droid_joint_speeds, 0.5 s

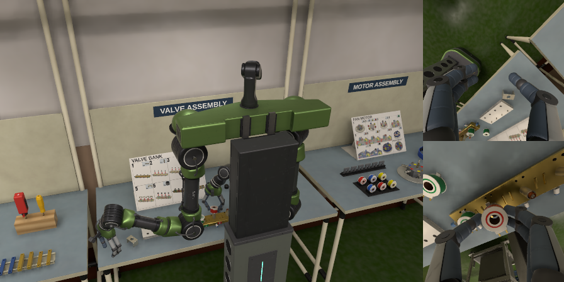R joints -39 -10 118 20 -75 155, 332 43 907, -8 1 -100, -40 -91 3, 35, tips 0 -26 145, 12 26 146, -12 27 147. L joints 93 -4 126 34 -97 133, 121 583 982, 0 0 -100, 82 57 0, 54, tips 0 36 145, 12 -36 146, -12 -35 147. Torso joints 693. Base. Camera -1059 483 2111, 84 -26 -48, -30 -95 0

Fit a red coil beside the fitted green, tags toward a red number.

[-0.01, -0.02, -0.01, 0.00, 0.03, 0.00, 0.84, 0.000, 0.000, 0.000, 0.000, 0.000, 0.000, 0.000, -0.002, -0.002, 0.00, 0.00, 0.00, 0.00, 0.00, 0.00, 0.57, 0.000, 0.000, 0.000, 0.000, 0.000, 0.000, 0.000, 0.000, 0.000, 0.000, 0.000, 0.000, 0.000]
